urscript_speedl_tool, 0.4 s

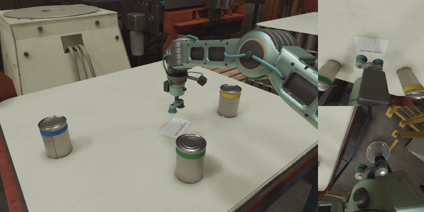R 596 211 474, 0 100 0, 99 0 -15, 40. L 57 426 761, 0 100 0, 63 0 78, 40. Camera 532, -1 48 88, 100 1 0

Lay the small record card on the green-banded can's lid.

speedl(in_tool([0.000, 0.000, 0.000, 0.00, 0.00, 0.00]), a=5) # right
rq_move(0) # right
speedl(in_tool([0.003, 0.002, 0.135, 0.00, -0.01, 0.00]), a=5) # left
rq_move(0) # left
